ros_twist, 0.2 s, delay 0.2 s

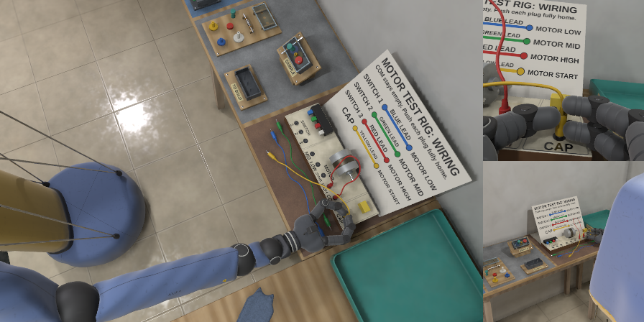R 1004 -552 65, 100 1 -4, 1 -100 4, 2, tips 0 -15 159, 15 8 160, -15 10 161. Base. Camera 654 -548 1081, 11 27 -96, 92 -39 0

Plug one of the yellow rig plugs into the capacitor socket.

twist: {linear: {x: 0.000, y: 0.000, z: 0.000}, angular: {x: 0.00, y: 0.00, z: 0.00}}
gripper: {position: 0.000}
thumb: {thumb_x: 0.000, thumb_y: 0.000, thumb_z: 0.000}
index: {index_x: 0.000, index_y: 0.000, index_z: 0.000}
middle: {middle_x: 0.000, middle_y: 0.000, middle_z: 0.000}
cmd_vel: {linear: {x: 0.000, y: 0.000}, angular: {z: 0.00}}
